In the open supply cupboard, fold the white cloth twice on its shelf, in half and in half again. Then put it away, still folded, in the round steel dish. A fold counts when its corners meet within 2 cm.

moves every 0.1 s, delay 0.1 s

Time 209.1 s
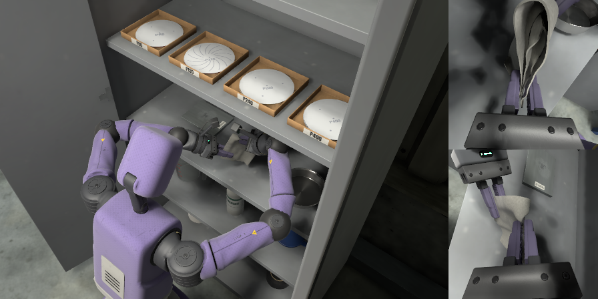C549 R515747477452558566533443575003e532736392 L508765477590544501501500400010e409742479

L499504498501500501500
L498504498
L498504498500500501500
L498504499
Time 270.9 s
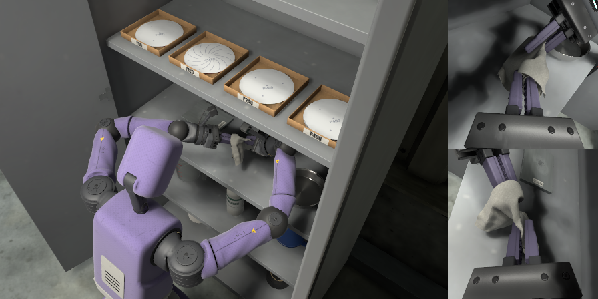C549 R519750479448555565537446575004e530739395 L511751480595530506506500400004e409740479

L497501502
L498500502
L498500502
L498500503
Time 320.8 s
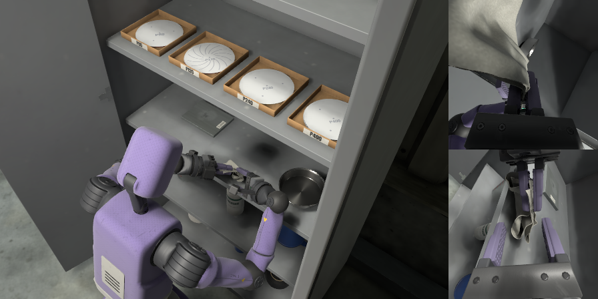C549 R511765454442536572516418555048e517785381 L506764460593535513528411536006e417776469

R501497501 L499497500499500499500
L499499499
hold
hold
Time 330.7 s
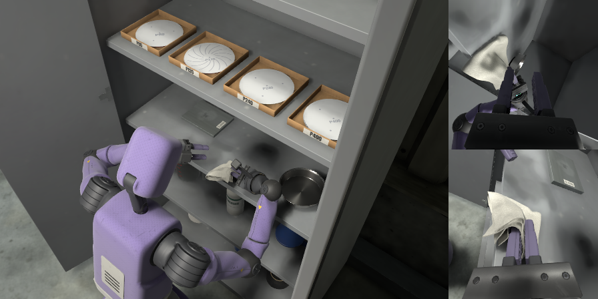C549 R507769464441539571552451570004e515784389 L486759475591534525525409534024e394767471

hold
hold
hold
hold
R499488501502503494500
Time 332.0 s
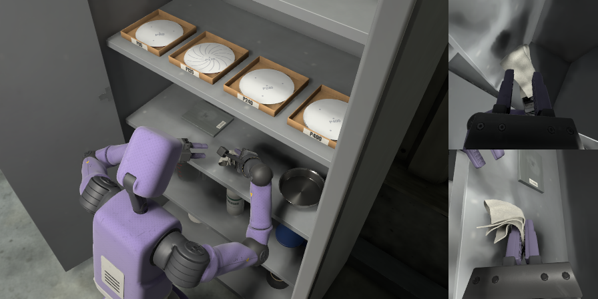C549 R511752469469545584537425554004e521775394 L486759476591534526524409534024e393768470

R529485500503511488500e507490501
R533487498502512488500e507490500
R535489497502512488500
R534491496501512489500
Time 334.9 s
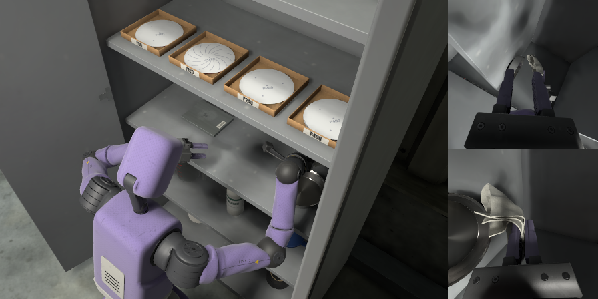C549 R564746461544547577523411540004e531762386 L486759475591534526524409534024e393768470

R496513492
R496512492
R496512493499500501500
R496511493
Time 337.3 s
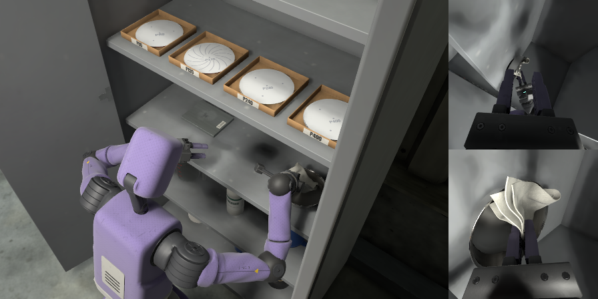C549 R557767450539571559531430564004e531768379 L486759475591534526524409534024e394768470

R500506496497500501500
R501506495496500501500
R501505495497501501500
R501505495498501500500
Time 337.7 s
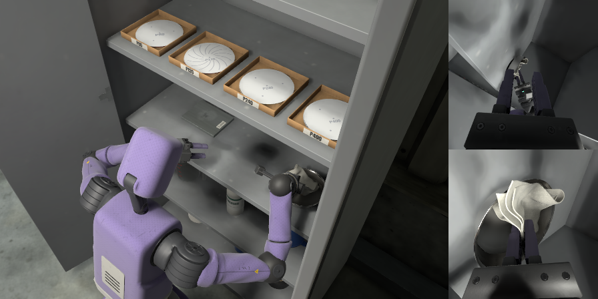C549 R557769449538574556532433567004e531768378 L486759475591534526524409534024e394768470

R501504495498500500500
R502503495498500501500
R503503494498500501500
R503503494
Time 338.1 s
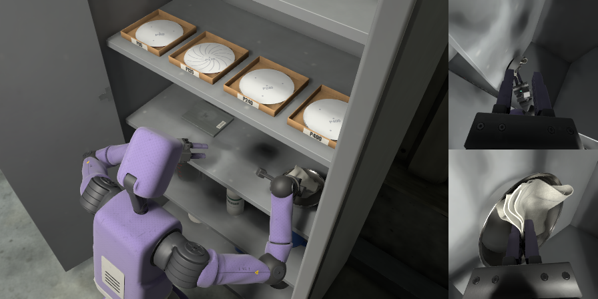C549 R558772447537576553533436569004e531768377 L486759475591534526524409534024e394768470

R504502494499500501500
R505501493
R505501493499500500500
R505501493
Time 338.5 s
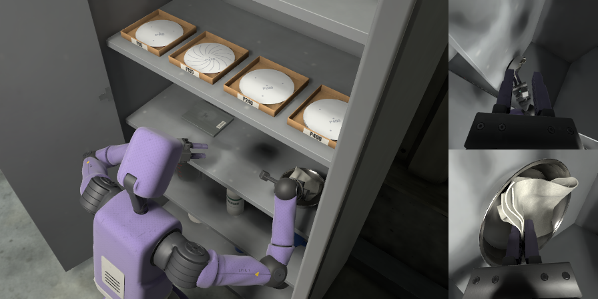C549 R560773444536577552534437570004e531768375 L486759475591534526524409534024e394768470

R504500494
R502499496
hold
hold
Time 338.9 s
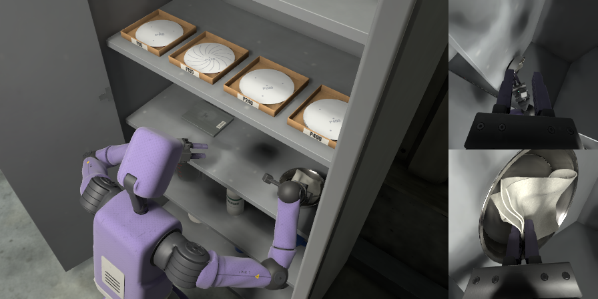C549 R562773442536578551534438571004e531768373 L486759475591534526524409534024e394768470

R500500499
R502500499
R502499499
R502499499
hold
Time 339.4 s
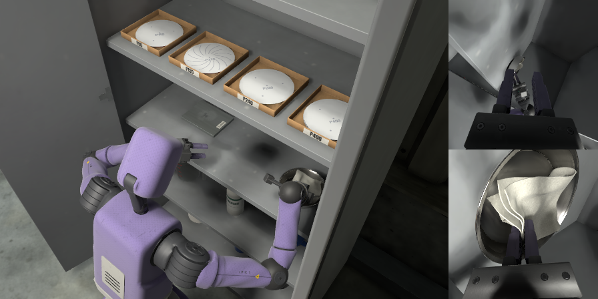C549 R563773442536578551533438571004e532768373 L486759475591534526524409534024e394768470

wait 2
R499499499500500500511
hold
R499498500
hold
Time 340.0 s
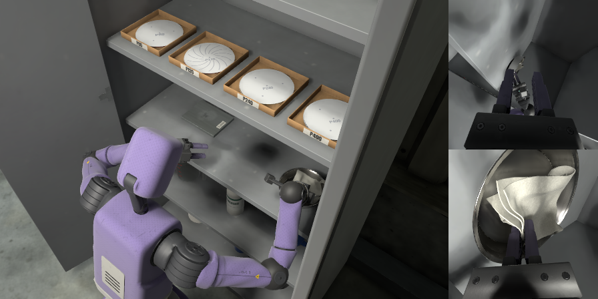C549 R564773442536578551534438571007e532767373 L486759475591534526524409534024e394768470

hold
R499498499
R498495497
R496492494
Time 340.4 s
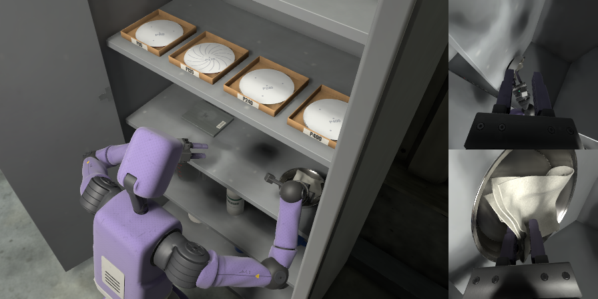C549 R564773442536578551534438571015e532767373 L486759475591534526524409534024e394768470

R495490493
R495490493
R495490494
R495490494
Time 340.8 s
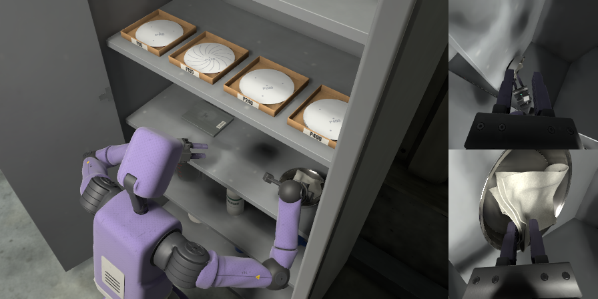C549 R562769440536578551534438571015e532766372 L486759475591534526524409534024e394768470

R495490494
R496491493
R496491493
R495491494
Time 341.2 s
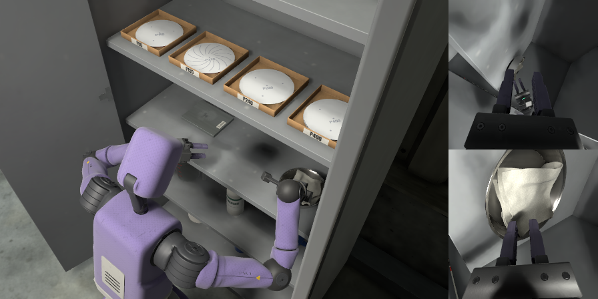C549 R560765437536578551533438571015e533764371 L486759475591534526524409534024e394768470

R496494496
hold
hold
R493494504502499500525
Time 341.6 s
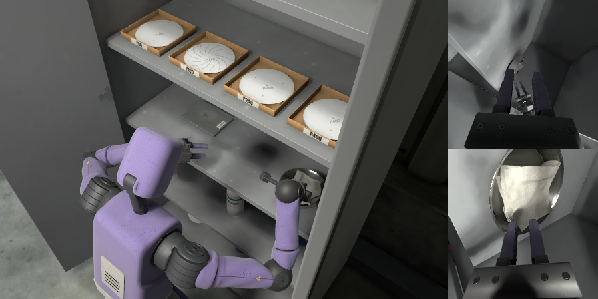C549 R559763436536578551533438571015e533763370 L486759475591534526524409534024e394768470

R487489509505497501500
R483489511507496501500
R482491511507496500500
R480492513507496501500
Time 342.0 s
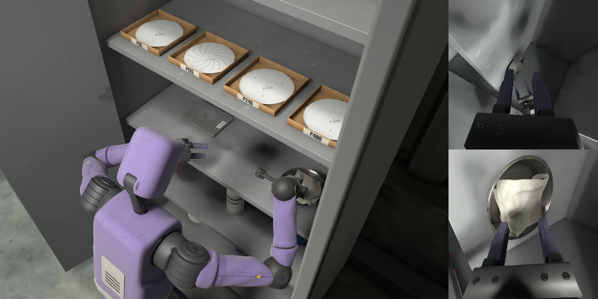C549 R555760439534575557532434568040e533763372 L486759475591534526524409534024e394768470

R478493515508495502500
R475494517508495502500
R473495518508495502500
R472496520509495502500
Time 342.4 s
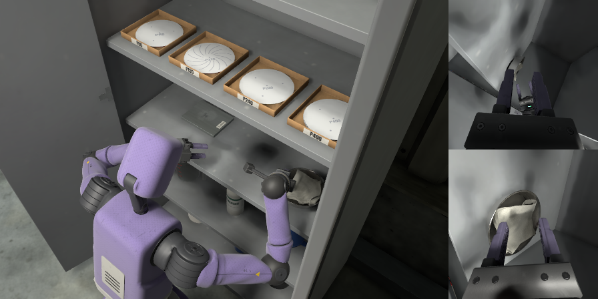C549 R545757446528568567529427562040e532765376 L486759475591534526524409534024e394768470

R472497519509495503500e491511515
R482498511505496502500
R494499503
hold
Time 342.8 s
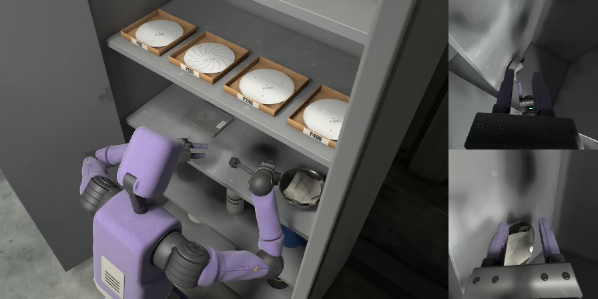C549 R535756454522561576527421555040e529769381 L486759475591534526524409534024e393768470

hold
R499499499501500500500
hold
R501501501498503501510
R503504505494509503500
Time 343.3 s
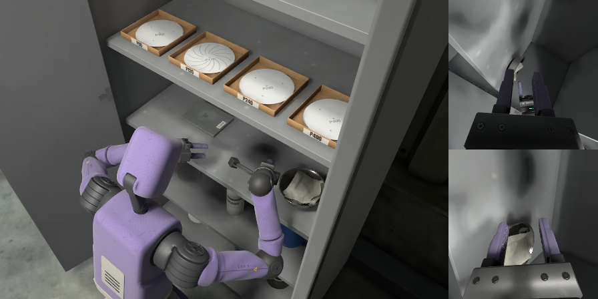C549 R535756454521561577527421555040e529769381 L486759475591534526524409534024e393768470

R503506508493513505500
R503506509493514506500e499488517
R504506509492514506500e501484515
R504506508493514506500e500484515
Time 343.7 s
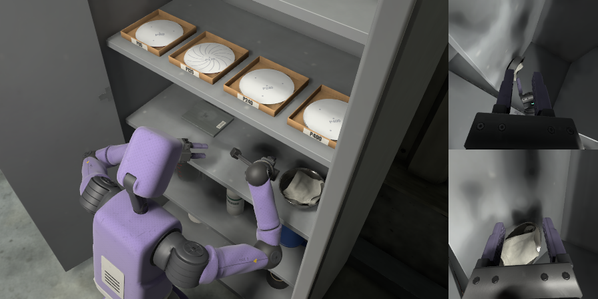C549 R536758458529569566542429557050e529765388 L486759476591534526524409534024e393768470

R504506508494513507500e499485514
R504507508494513507500e498485514
R504507508494514507500e497485515
R504506508495513508500e496485515
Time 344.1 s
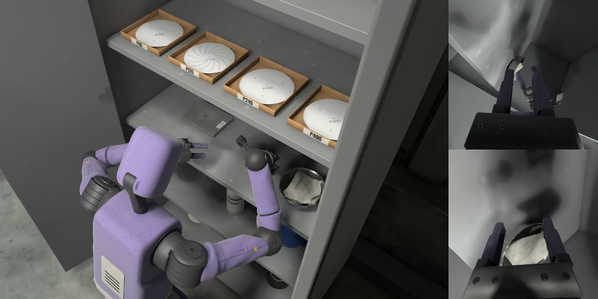C549 R538762462533579551560440553050e529758394 L486759475591534526524409534024e393768470

R504506509496513509500e495485515
R504506509496513509500e494485515
R504506509496513508500e492487516
R504506508497513509500
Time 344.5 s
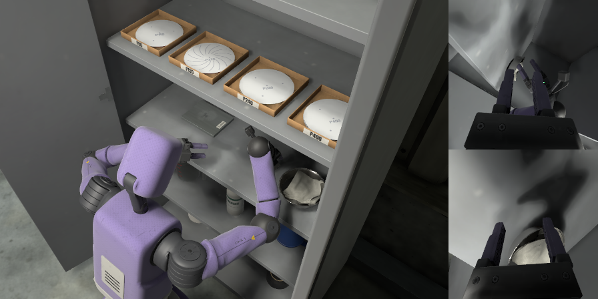C549 R541765467531587538577453543050e527752400 L486759475591534526524409534024e393768470

R503505506498510507500
R500502502500505503500
hold
R500499498
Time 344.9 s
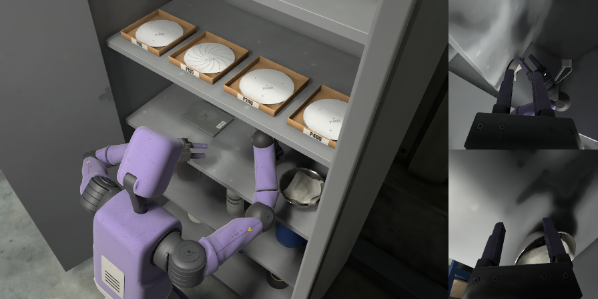C549 R542767470528591530587463532050e524749405 L486759476591534526524409534024e393768470

hold
R496497494501498498500
R490492486504494494500e510505485
R485490480506491492500e515505477
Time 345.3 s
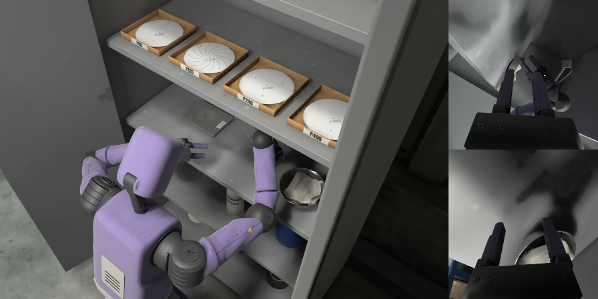C549 R541767469529590531586461533050e525749404 L486759476591534526524409534024e393768470

R484490478506491492500e514503476
R485490478506491493500e512499477
R484490479506491493500e511499476
R484490479506491493500e508501480
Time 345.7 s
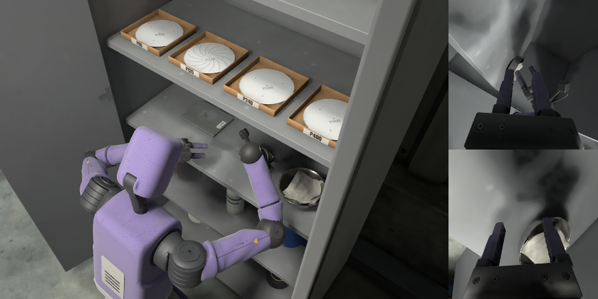C549 R535762461535583544575447539050e531750392 L486759475591534525524409534024e393768470

R484490479506491493500
R484489479507491494500
R484489479507491494500
R488492484506493496500
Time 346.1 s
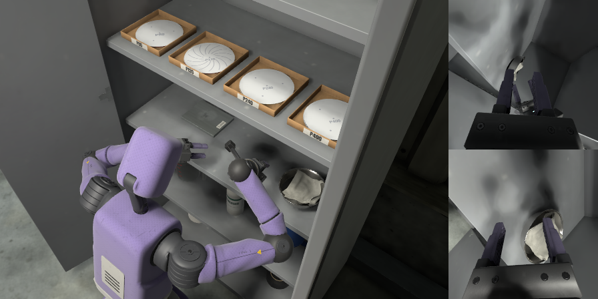C549 R528758452537573557563435542050e535751383 L486759475591534525524409534024e393768470

R494496492
R498499498500499500500
hold
hold
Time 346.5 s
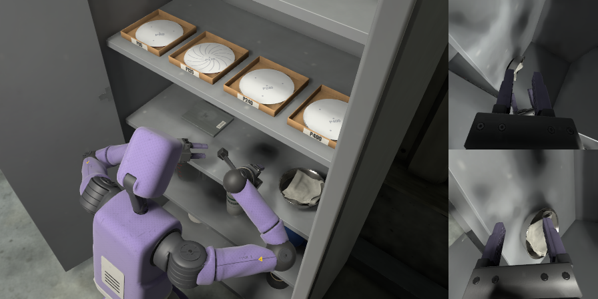C549 R525756448536569563558430543050e535751378 L486759475591534526524409534024e394768470

hold
hold
hold
hold
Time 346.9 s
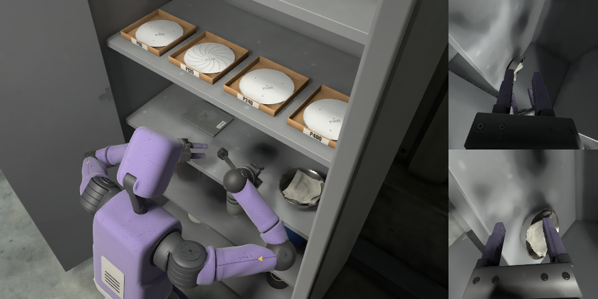C549 R525756448536569563558431543050e535751379 L486759475591534526524409534024e394768470

hold
hold
hold
hold
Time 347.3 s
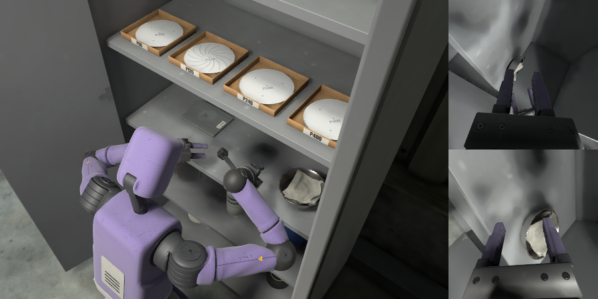C549 R525756448536569563558431543050e535751379 L486759475591534526524409534024e393768470

done
